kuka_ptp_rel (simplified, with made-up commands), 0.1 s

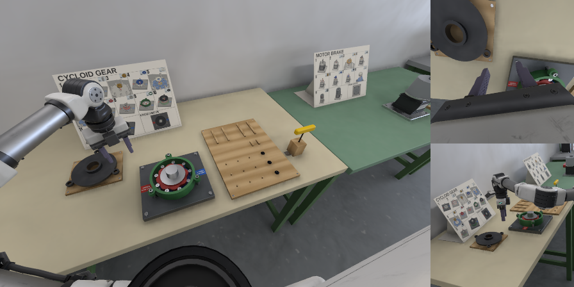R joints -69 101 85 103 78 93 -55, 714 144 95, -1 0 -100, 35 -94 0, 57. Torso joints 605. Base. Camera 246 -27 535, 66 -24 -72, -34 -94 0

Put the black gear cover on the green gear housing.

PTP_REL {A1 -0.14, A2 -0.29, A3 0.41, A4 -3.55, A5 0.35, A6 0.31, A7 3.73}
GRIP(64.2)
